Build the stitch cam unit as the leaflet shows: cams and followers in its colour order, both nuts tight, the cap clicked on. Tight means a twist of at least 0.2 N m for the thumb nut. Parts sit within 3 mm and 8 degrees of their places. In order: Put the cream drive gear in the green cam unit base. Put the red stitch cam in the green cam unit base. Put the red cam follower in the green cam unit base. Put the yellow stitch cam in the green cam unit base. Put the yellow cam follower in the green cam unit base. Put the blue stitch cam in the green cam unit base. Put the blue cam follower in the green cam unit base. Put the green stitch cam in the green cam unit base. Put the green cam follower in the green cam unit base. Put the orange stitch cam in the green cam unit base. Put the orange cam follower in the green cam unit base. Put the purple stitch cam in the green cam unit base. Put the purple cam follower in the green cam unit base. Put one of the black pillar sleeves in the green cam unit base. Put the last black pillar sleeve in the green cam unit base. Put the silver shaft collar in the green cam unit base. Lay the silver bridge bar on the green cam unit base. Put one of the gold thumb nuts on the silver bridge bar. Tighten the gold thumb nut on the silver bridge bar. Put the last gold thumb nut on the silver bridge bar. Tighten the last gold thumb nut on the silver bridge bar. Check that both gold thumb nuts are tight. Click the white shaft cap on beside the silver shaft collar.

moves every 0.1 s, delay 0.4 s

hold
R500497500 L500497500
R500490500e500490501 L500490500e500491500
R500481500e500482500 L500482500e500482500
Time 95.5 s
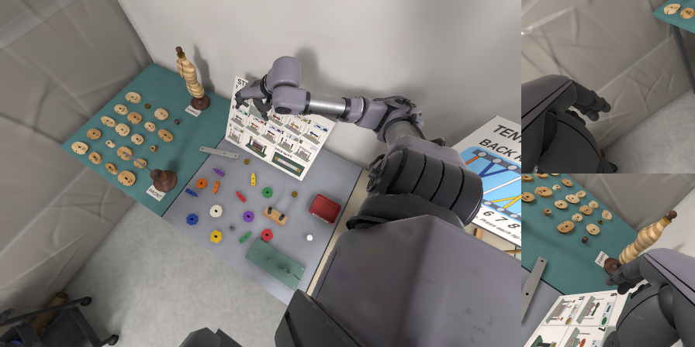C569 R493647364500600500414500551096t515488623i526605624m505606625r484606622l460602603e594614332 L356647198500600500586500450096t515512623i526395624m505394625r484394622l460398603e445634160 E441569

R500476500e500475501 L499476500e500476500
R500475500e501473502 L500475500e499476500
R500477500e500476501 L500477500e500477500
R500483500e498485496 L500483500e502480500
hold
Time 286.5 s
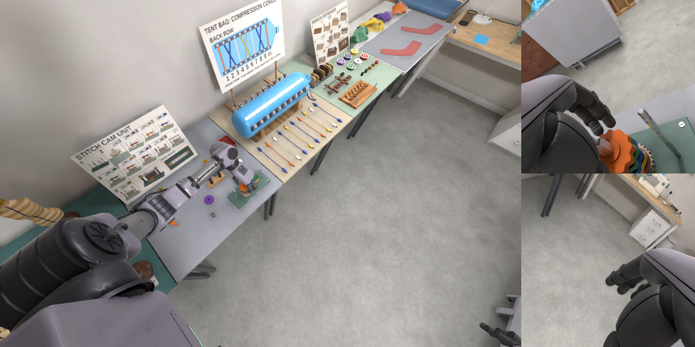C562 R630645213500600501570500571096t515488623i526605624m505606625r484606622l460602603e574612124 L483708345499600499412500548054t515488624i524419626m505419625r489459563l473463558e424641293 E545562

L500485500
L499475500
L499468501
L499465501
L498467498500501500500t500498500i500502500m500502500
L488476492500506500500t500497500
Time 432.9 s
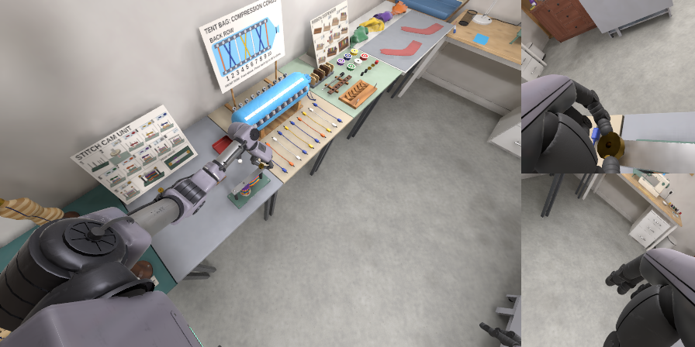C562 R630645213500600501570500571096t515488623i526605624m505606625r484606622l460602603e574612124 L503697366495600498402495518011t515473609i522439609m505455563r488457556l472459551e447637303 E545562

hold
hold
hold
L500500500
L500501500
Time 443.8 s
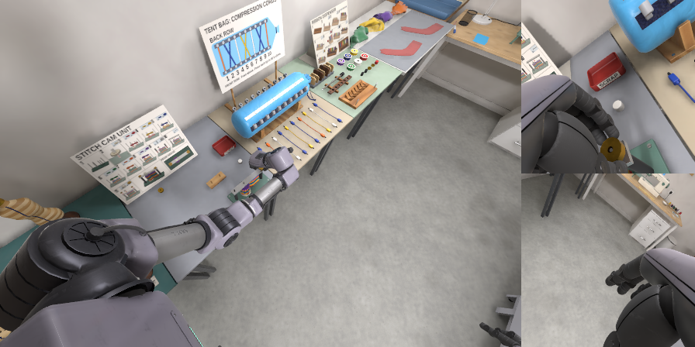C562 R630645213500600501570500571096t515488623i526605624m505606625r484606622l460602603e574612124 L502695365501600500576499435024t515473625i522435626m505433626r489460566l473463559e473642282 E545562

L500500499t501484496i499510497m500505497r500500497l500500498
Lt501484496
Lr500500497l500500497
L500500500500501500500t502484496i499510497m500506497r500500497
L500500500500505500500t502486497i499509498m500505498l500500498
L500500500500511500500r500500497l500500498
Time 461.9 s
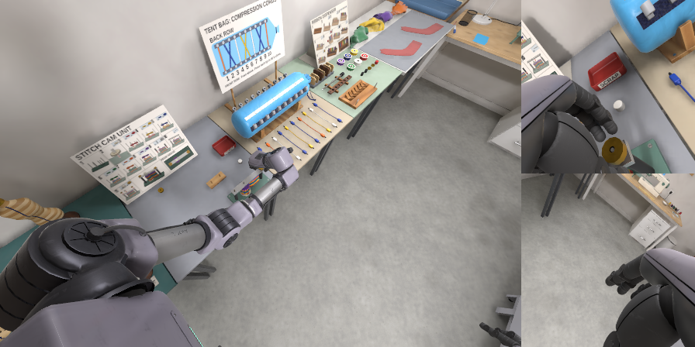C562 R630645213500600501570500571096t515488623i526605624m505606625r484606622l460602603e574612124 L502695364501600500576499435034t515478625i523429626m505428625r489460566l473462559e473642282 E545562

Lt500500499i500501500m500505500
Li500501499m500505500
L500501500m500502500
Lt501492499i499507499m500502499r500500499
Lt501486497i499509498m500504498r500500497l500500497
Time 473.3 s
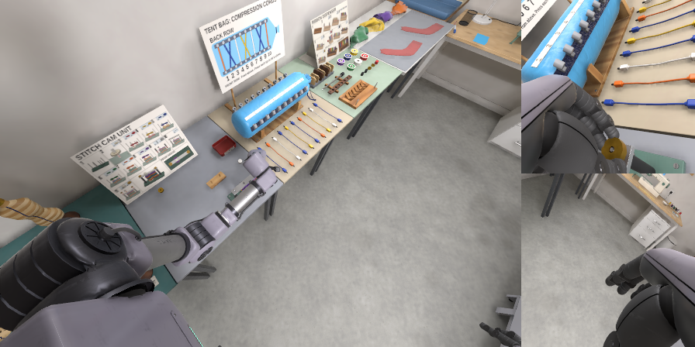C562 R630645213500600501570500571096t515488623i526605624m505606625r484606622l460602603e574612124 L502696365500600499490499401018t515471624i522437625m505439625r488457556l472460551e452650274 E545562

L501500500499533500500
L500500500499532500500
L500500500499532499500
L500500500500532499500
L500500500500533500500
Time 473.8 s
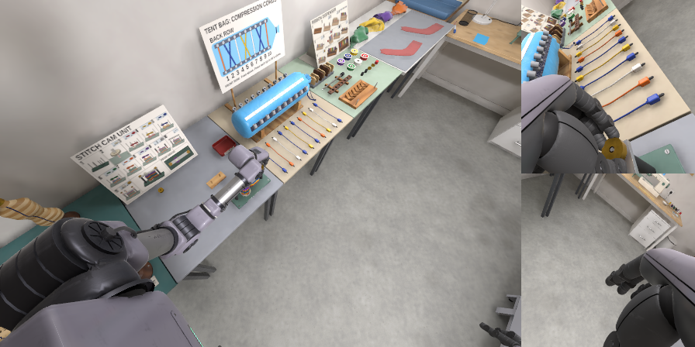C562 R630646213500600501570500571096t515488623i526605624m505606625r484606622l460602603e574612124 L502696365499600500432499426018t515471624i522437625m505439625r488457555l472460551e439648282 E545562

L501500500499533500500
L500500500499533500500
L500500500499532500500t500483495
L500500500500532500500
L500500499500533500500
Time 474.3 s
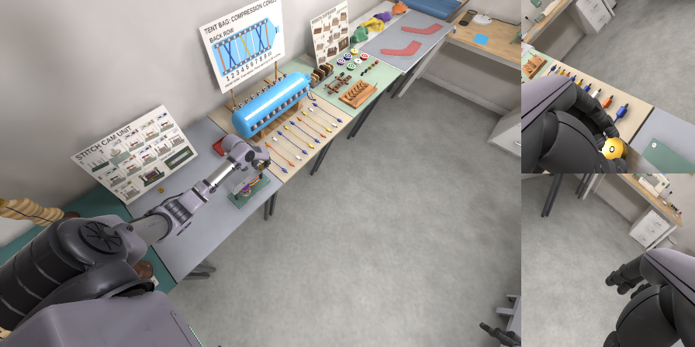C562 R630646213500600501570500571096t515488623i526605624m505606625r484606622l460602603e574612124 L502696365499600500403499475018t516471624i522437625m505439625r488457555l472460551e437642294 E545562

L500500499500533500500
L500500500499533500500
L500500500499532500500
L500500500500526501500
L500500500501519501500
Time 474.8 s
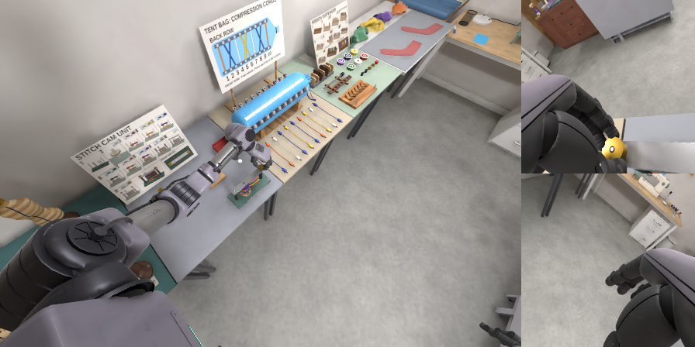C562 R630645213500600501570500571096t515488623i526605624m505606625r484606622l460602603e574612124 L502696365499600500405499532018t515471624i522437625m505440625r488457555l472460551e446635306 E545562

L500500500500510501500
L500500500500504500500
hold
hold
Lt500487496i500506498m500506497
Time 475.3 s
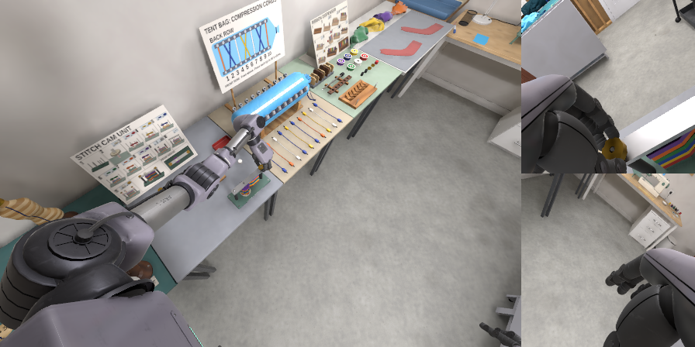C562 R630645213500600500570500571096t515488623i526605624m505606625r484606622l460602603e574612124 L502696365499600500427499568018t515471624i522437625m505440625r488457555l472460551e458627313 E545562

Lt500496499i500502499m500502499
Lt500501500i500499500m500499500
hold
Lt500501500i500499500m500499500
Li500499500
Lt500503500i500497500m500497500
Lt500506500i501494500m500491500r500501503l500501502
Lt500509500i501491500m500487500r500501505l500502505
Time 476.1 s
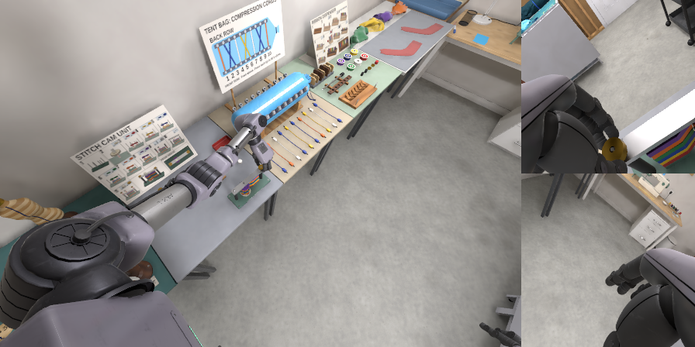C562 R630645213500600501570500571096t515488623i526605624m505606625r484606622l460602603e574612124 L502696365499600500429499571022t515473624i522435625m505437625r488457555l472460551e460626313 E545562

Lt500506500i501494500m500491500r500501506l501502506
Lr500501506l500501505
Li500499500r500501505l500500504
L500499500500499500500r500501504l500500502
L500499500500492500500
L499500500500483500500t500499500
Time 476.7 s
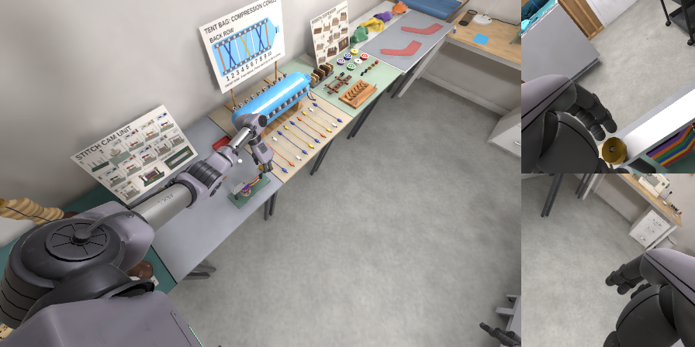C562 R630645213500600501570500571096t515488623i526605624m505606625r484606622l460602603e574612124 L502696365499600500429499571041t515481624i523426625m505425625r488459561l473462556e460626313 E545562

L499501500500471500500
L499501500500463500500
L500500499500460500500
L500500499500459499500
L500500500500458499500
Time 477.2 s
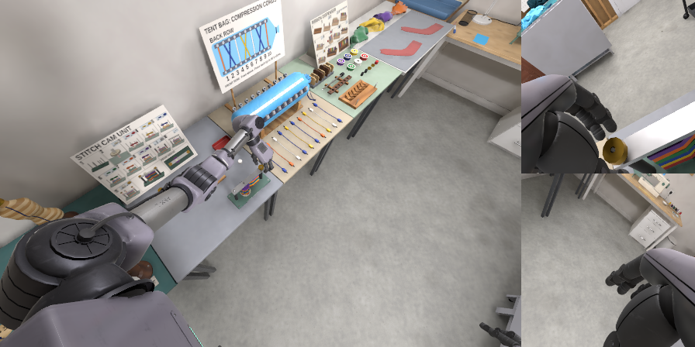C562 R630645213500600501570500571096t515488623i526605624m505606625r484606622l460602603e574612124 L502695365499600500419499558041t515481624i523425625m505425625r489460566l473462559e456629311 E545562

L500501500500458499500
L501500500501458500500
L500500500501458500500
L500501500501459500500
L500501500501458500500
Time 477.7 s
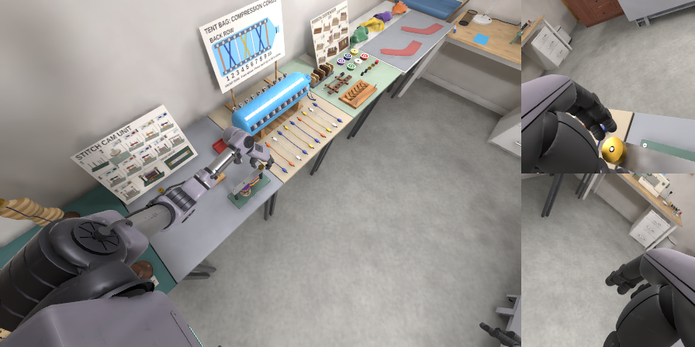C562 R630645213500600501570500571096t515488623i526605624m505606625r484606622l460602603e574612124 L502695365499600499400499491041t515481624i523425625m505425625r489460566l473462559e439640298 E545562

L501501499501459500500
L501500500501459500500
L500501500500458501500
L500501500500458501500
L501501500500459501500
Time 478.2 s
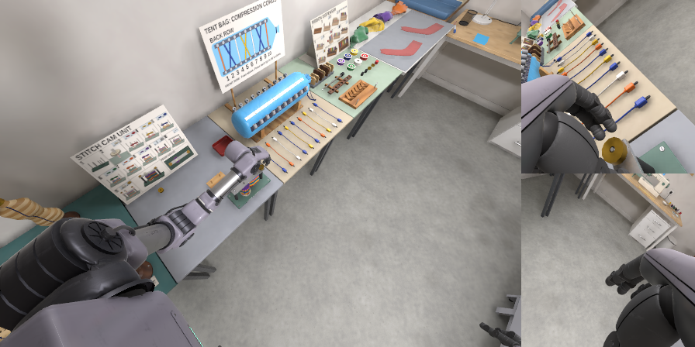C562 R630645213500600501570500571096t515488623i526605624m505606625r484606622l460602603e574612124 L502695365500600499432499427041t515481624i523425625m505425625r489460566l473462559e439648283 E545562

L501501500500458502500
L501501500500458502500
L501500500500458501500
L501500500500458501500
L501499500500459502500
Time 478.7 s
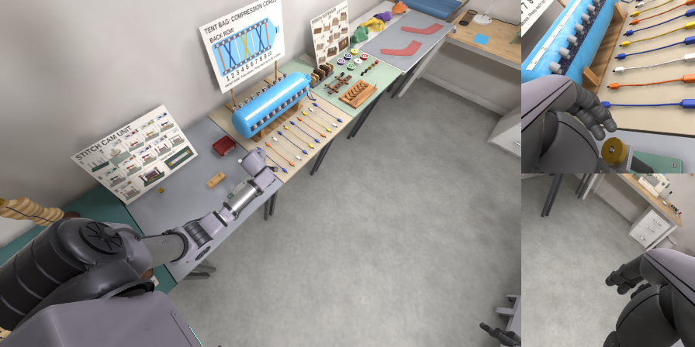C562 R630645213500600500570500571096t515488623i526605624m505606625r484606622l460602603e574612124 L502696365502600499506498400041t515481624i523425625m505425625r489460566l473462559e455649274 E545562

L500500500500466502500
L500500500500476501500
L500500499500487501500
hold
hold
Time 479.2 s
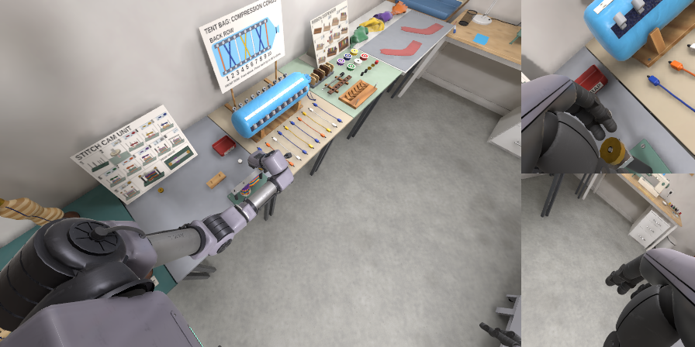C562 R630645213500600501570500571096t515488623i526605624m505606625r484606622l460602603e574612124 L502696365502600500569499427041t515481624i523425625m505425625r489460566l473462559e471643280 E545562

Lt500498500i500501500m500502500
L500500501t500495500i500505500m500505500
Lt500495500m500505500
Lt500495500i500505500m500505500
Lt500496500i500505500m500505500
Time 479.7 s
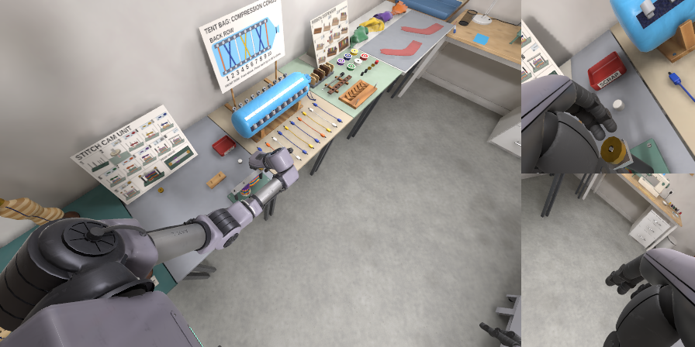C562 R630645213500600501570500571096t515488623i526605624m505606625r484606622l460602603e574612124 L502696364501600501577500436040t515481624i523425625m505425625r489460566l473462559e473642282 E545562

Lt500496500i500504500m500505500
Lt500496500i500505500m500505500
Lt500495500i500505500m500505500
Lt500501500i500505500m500505500
Lt500496499i500501499m500502499
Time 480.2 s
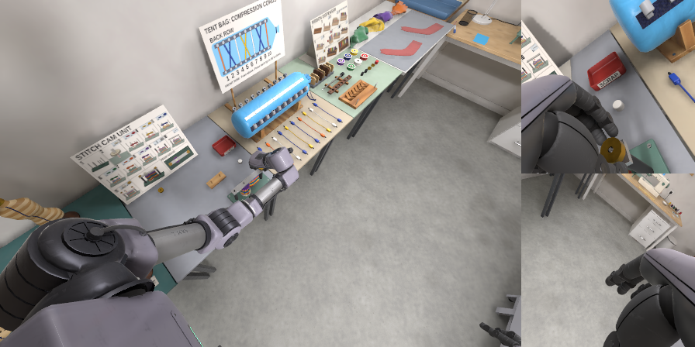C562 R630645213500600501570500571096t515488623i526605624m505606625r484606622l460602603e574612124 L502696365501600500577500436026t515474624i522433625m505433625r489460566l473462559e473642282 E545562

Lt501489497i500504499m500504498r500500498l500500499
Lt502482495i500506498m500506497r500500497l500500497
Lt502482495i499508498m500507497
Lt502482495i499509498m500509497r500500497l500500498
Lr500500497l500500498
Li499509497l500500498
